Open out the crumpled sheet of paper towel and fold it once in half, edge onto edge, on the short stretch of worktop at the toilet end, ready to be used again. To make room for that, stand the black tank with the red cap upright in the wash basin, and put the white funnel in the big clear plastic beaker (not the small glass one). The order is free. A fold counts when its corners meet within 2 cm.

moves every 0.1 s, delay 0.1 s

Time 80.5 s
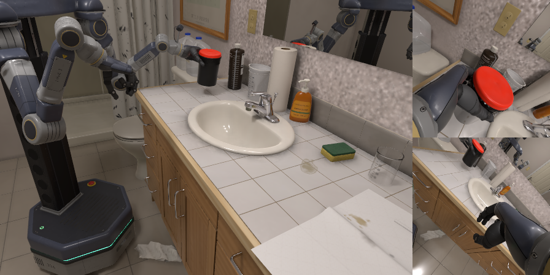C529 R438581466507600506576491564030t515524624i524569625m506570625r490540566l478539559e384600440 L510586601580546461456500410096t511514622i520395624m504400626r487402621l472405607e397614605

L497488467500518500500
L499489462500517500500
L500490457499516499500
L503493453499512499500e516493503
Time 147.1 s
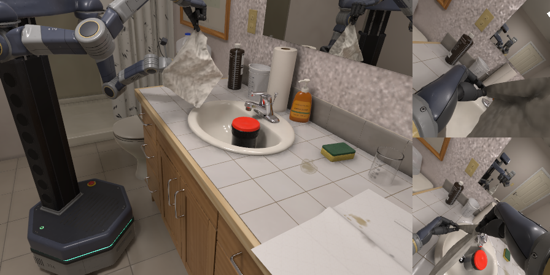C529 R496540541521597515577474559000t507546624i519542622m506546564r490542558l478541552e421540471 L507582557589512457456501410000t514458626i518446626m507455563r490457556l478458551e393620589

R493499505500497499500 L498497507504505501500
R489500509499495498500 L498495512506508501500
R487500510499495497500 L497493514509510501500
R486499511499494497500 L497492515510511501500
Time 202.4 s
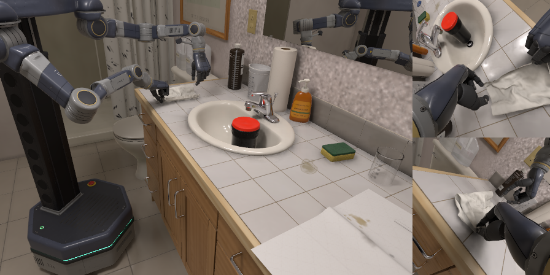C529 R455627569518596521561472574000t513543624i516554626m506545563r490543556l478542551e405592464 L493607592481595526455468583014t515474624i515433625m507457574r490460566l478461560e429561633

L476486545485500490500e447517525
L476488544486501491500e451517517
L477489541487501492500e459516510
L481491534489500493500e469513505
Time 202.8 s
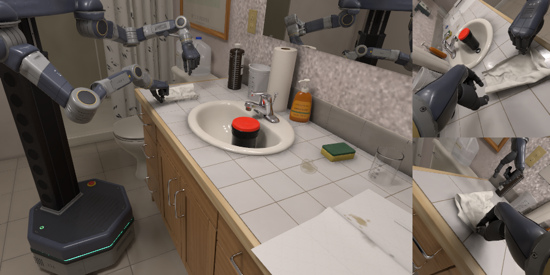C529 R455627569518596521561472574000t513543624i516554626m506545563r490543556l478542551e405592464 L483602610497600505453494588014t515474624i515433625m507457574r490460566l478461560e405569644

L487493525492500495500e480509502
L492496514495500497500e490504501
L496498505e497501500
hold
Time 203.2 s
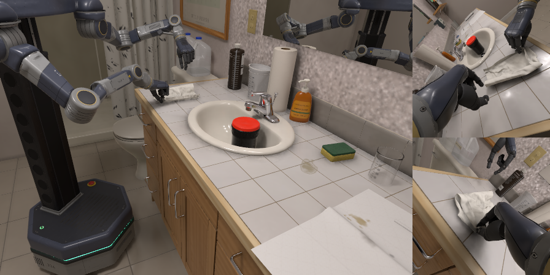C529 R455627569518596521561472574000t513543624i516554626m506545563r490543556l478542551e405592463 L479600619504600494453508588014t515474624i515433625m507457574r490460566l478461560e395573645

hold
hold
Lt504498501i500496500m499500501
Lt528485497i499477500m499500514r500501504l500500501
Lt547466485i502449491m497471546r498491534l499500516
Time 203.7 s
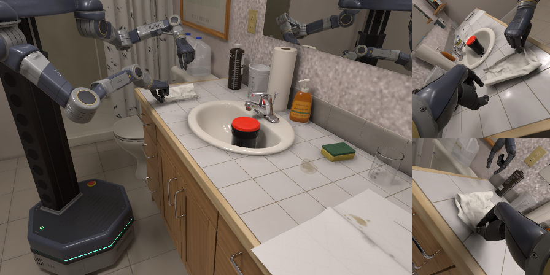C529 R455627569518596521561472574000t513543624i516554626m506545563r490543556l478542551e405592464 L479600619504600494453507588014t516473624i515432625m506457574r490460566l478461560e394573645

Lt545450468i505439479m497418544r494450554l493478540
Lt519443458i511452474m499399513r493406532l483435535
Lt494454464m501426485r494407495l482420507
Lt487474479i506490491r498445477l487446489
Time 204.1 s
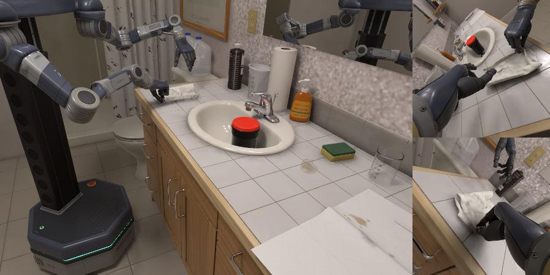C529 R455627569518596521561472574000t513543624i516554626m506545563r490543556l478542551e405592464 L479600619504600494453507588033t571423595i520368608m503382625r484411622l472437601e394573645

Lt489490494i502495495m501490491l498480488
Lt494497499m500493493r500495495l500493493
L499505498499500499500l500494494
L498515495496501497500t499499499l500496496
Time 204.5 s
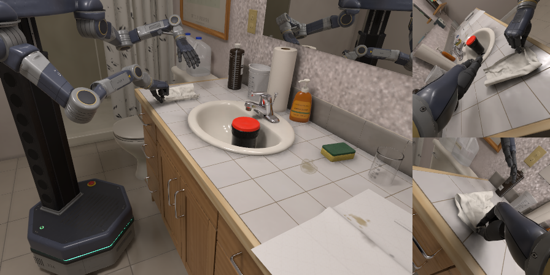C529 R455627569518596521561472574000t513543624i516554626m506545563r490543556l478542551e405592464 L479600619504600494453507588029t557397575i526357597m505349605r482356599l460381589e394573645

L498527491492502495500
L498537488489502494500
L498542487488502493500e488534482
L497543486489502492500e489531481
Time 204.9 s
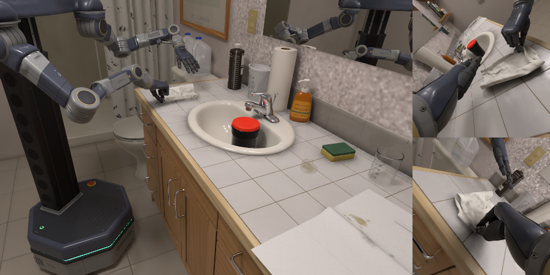C529 R455627569518596521561472574000t513543624i516554626m506545563r490543556l478542551e405592464 L479611615510598483456520587029t556396574i526356597m504347602r482355598l460377585e391584641

L497539489491501494500
L497532494493501496500
L497526500496501497500
L497522504
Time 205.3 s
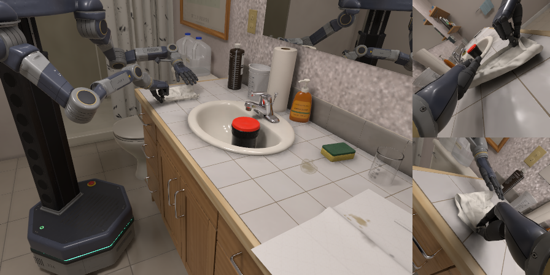C529 R455627569518596521561472574000t513543624i516554626m506545563r490543556l478542551e405592464 L478628610519593469460536584029t556396574i526356597m504347602r482355598l460377585e388596633

L496519506
L496517507
L496512506e500499501
L497505504
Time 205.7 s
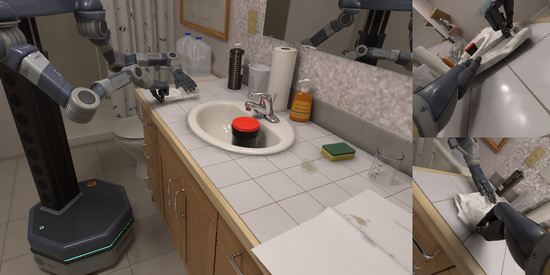C529 R455627569518596521561472574000t513543624i516554626m506545563r490543556l478542551e405592464 L477637613520593468461538584029t556396574i526356597m504347602r482355598l460377585e388599630

L499494501
L501482498
L506477492503500501500
L514480482506500503500
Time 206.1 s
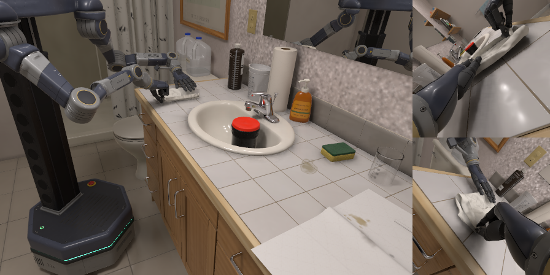C529 R455627569518596521561472574000t513543624i516554626m506545563r490543556l478542551e405592464 L477635613520593468461538584029t556396574i526356597m504347602r482355598l460377585e387597631

L516490478507500503500
L512503483505500502500
L508512490503500501500e508499500
L504515495
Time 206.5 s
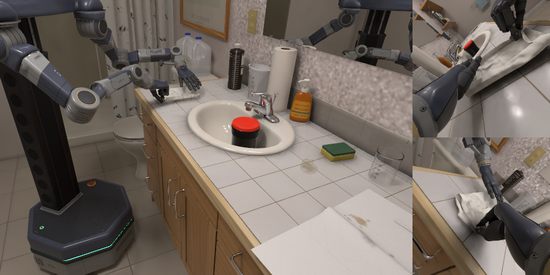C529 R455627569518596521561472574000t513543624i516554626m506545563r490543556l478542551e405592464 L483632606516596476460528587029t556396574i526356597m504347602r482355598l460377585e392595633

L501510497
L499503499500500500500
L497491502501500500500
L494479506502500501500
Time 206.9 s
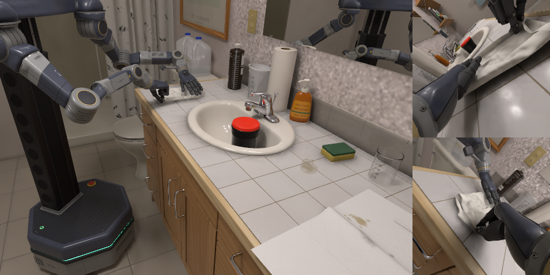C529 R455627569518596521561472574000t513543624i516554626m506545563r490543556l478542551e405592464 L484636605515596477459527587029t556396574i526356597m504347602r482355598l460377585e394596632

L488471509502500501500
L481468513502500501500e486488511
L475470516502500501500e481488511
L471473517502500501500e479491509
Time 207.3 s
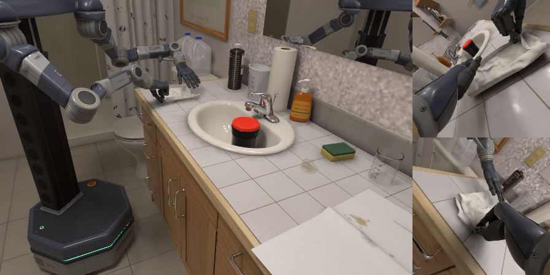C529 R455627569518596521561472574000t513543624i516554626m506545563r490543556l478542551e405592464 L480625609514597480459524588029t556396574i526356597m504347602r482355598l460377585e390592636

L473478516502500501500e481497504
L479484512e489503499
L487491507e495505496
hold
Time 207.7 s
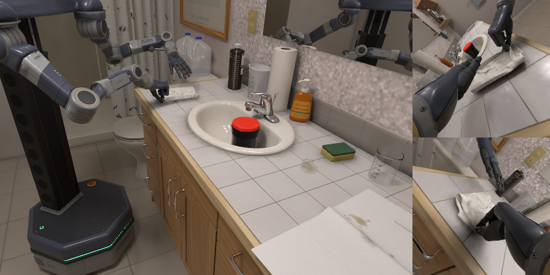C529 R455627569518596521561472574000t513543624i516554626m506545563r490543556l478542551e405592464 L468616616513598483459521589029t556396574i526356597m504347602r482355598l460377585e382590637

L498499500
hold
hold
L499509497498499499500e500512491
L498521495496499498500e499524480
